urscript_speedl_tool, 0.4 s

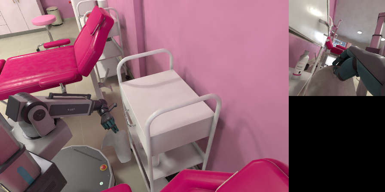R -233 900 779, 50 62 -60, 5 -72 -70, 1, tips 15 43 119, 25 59 122, 6 58 123, -8 29 64, -17 31 56. Camera 1453, -4 63 77, 100 7 0

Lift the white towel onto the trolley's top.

speedl(in_tool([0.017, 0.038, -0.032, 0.00, 0.00, 0.00]), a=5)
rq_move(255)
set_thumb([0.000, 0.000, 0.000])
set_index([0.000, 0.000, 0.000])
set_middle([0.000, 0.000, 0.000])
set_ring([0.000, 0.000, 0.000])
set_little([0.000, 0.000, 0.000])
